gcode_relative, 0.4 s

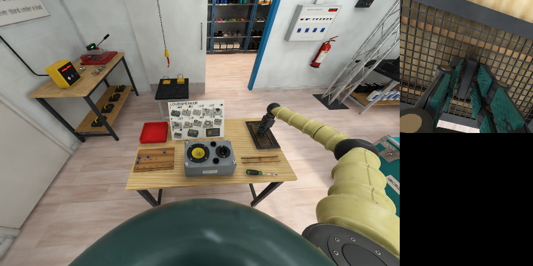R 818 -581 35, -1 0 -100, 100 -2 -1, 26. Base. Head -5 48. Camera 129 -8 841, 67 -6 -74, -9 -100 0

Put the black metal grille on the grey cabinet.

G91 G1 X0.3 Y-0.7 Z-1.7
